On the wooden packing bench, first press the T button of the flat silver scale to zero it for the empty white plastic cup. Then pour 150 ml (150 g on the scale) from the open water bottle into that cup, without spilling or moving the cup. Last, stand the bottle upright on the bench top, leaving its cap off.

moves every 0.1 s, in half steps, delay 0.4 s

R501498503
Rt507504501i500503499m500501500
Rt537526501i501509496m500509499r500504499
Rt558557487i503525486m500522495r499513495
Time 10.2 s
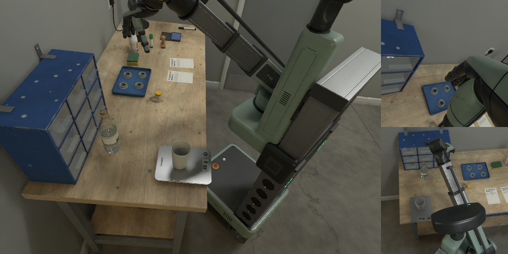C547 R463594433500600500432500573096t515488623i521606624m504606625r487607622e503559423

Rt550582467i505530479m500539483r497528485
Rt510587453i505527478m500535479r496531480
Rt485561464i503516485r496521484
Ri501505494m501509491
Rt490509495i499500500m501501499
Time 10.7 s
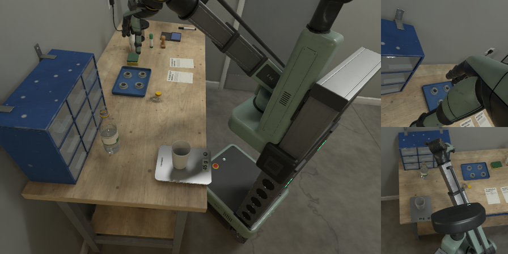C547 R463594432500600500432500573082t565525619i523622617m504623623r487616619e503559423

Rt495494506i493474520m500479515r500489509
Rt492479512i490441528m499425520r503447521
Rt482465511i492420520m501399485r506409498
Rt470457500i497438506m502421455r507415458
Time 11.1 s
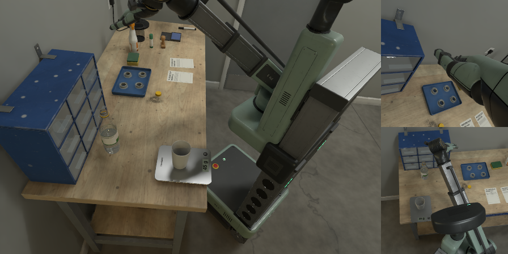C547 R463594432500600500432500573031t562600576i527640601m504653603r483642600e503558423

Rt473466493m503466454r505454448
Rt482478494
Ri500497499
Rt497497498i500497499m500500498r500500496
